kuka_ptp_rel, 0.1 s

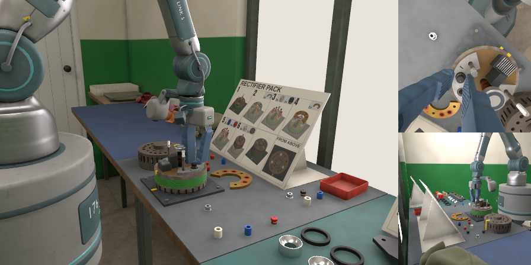R joints -26 32 130 0 19 -18, 396 179 95, 0 0 -100, -70 71 0, 21. Torso joints 255. Camera 328 -631 399, 10 96 -27, 99 -11 0

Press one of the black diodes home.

PTP_REL {A1 0.00, A2 -0.16, A3 0.02, A4 0.00, A5 0.14, A6 0.00}
